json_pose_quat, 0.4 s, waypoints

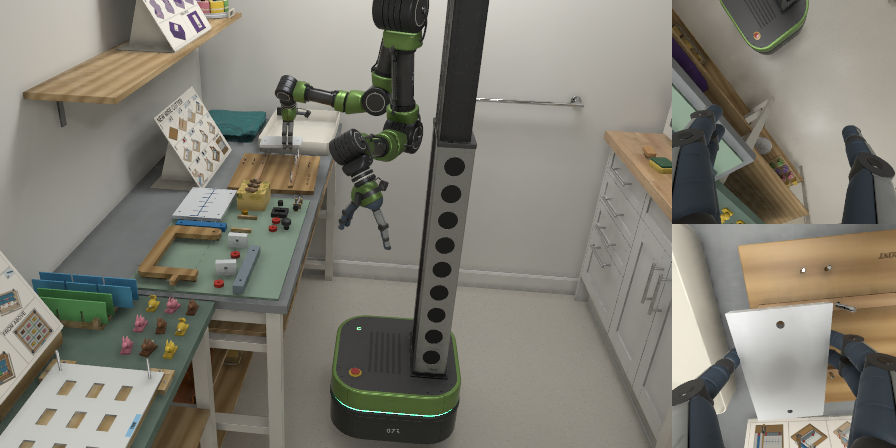R 470 -370 100, 0 1 -100, -4 100 1, 89, tips 0 -54 145, 12 52 147, -12 52 147. L 137 487 168, 0 -6 -100, -78 62 -4, 126, tips 0 75 145, 12 -74 147, -12 -74 147. Base. Camera 111 1952 949, 6 -89 -46, -100 -9 3
{"right": {"position": [0.470, -0.370, 0.100], "rotation": [0.001, -0.021, 1.000, 0.007], "gripper": 0.089, "thumb": [0.000, -0.054, 0.145], "index": [0.012, 0.052, 0.147], "middle": [-0.012, 0.052, 0.147]}, "left": {"position": [0.137, 0.487, 0.168], "rotation": [0.014, 0.434, -0.900, 0.027], "gripper": 0.126, "thumb": [0.000, 0.075, 0.145], "index": [0.012, -0.074, 0.147], "middle": [-0.012, -0.074, 0.147]}, "base": [0.000, 0.000, 0.000]}

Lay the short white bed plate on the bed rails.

{"right": {"position": [0.468, -0.368, 0.079], "rotation": [0.018, -0.017, 1.000, 0.012], "gripper": 0.074, "thumb": [0.000, -0.028, 0.144], "index": [0.012, 0.029, 0.146], "middle": [-0.012, 0.031, 0.146]}}
